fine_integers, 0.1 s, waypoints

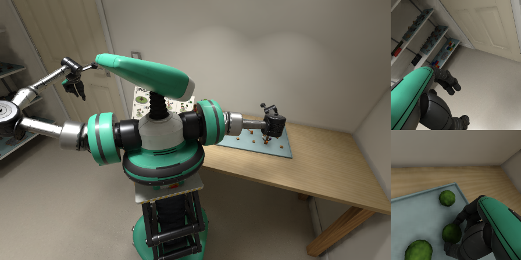R 264 -803 24, 0 0 -100, 3 -100 0, 18, tips 15 23 124, 15 67 125, 6 44 67, -9 40 60, -21 40 54. L 475 368 331, 0 0 -100, -85 -53 0, 45, tips 15 -16 124, 24 -76 125, 6 -77 125, -10 -40 66, -21 -39 59. Base. Camera -538 44 835, 74 -24 -63, -28 -96 3
26428,-80298,2440,-31410,-399,-75,1809,1472,2261,12444,1525,6748,12514,637,4391,6679,-937,3987,5952,-2109,3998,5391,47500,36835,33107,-27447,15203,47,4538,1529,-1636,12415,2380,-7643,12501,635,-7703,12515,-1016,-4028,6597,-2122,-3875,5932,0,0,0

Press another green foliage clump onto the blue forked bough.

26504,-80210,3849,-31430,-271,-6,393,1676,3308,12244,1631,5749,12317,637,4390,6388,-987,4101,5676,-2092,4046,5290,47423,36896,33140,-27566,15047,-73,4550,1531,-1591,12382,2378,-7611,12497,636,-7704,12512,-1020,-4034,6614,-2085,-3877,5928,-6,-5,-2
